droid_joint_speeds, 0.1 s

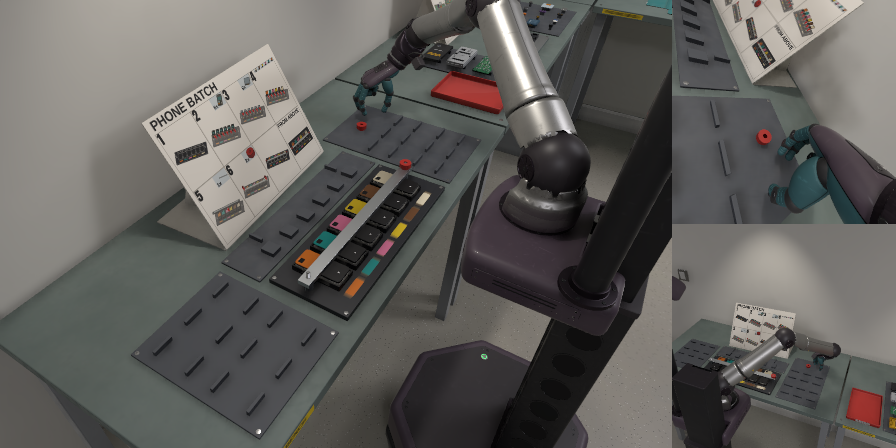R joints 44 61 2 58 40 63 -103, 586 -336 25, 1 0 -100, 77 64 0, 42, tips 15 18 124, 24 76 125, 6 76 125, -10 40 66, -21 39 59. Torso joints 680. Camera 5 819 737, 39 -64 -67, -85 -52 0

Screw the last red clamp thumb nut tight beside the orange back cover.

[-0.06, -0.16, 0.03, 0.23, 0.02, -0.10, 0.02, 0.56, 0.000, 0.000, 0.000, 0.000, 0.000, 0.000, 0.000, 0.000, 0.000, 0.000, 0.000, 0.000, 0.000, 0.000, 0.000, 0.000]
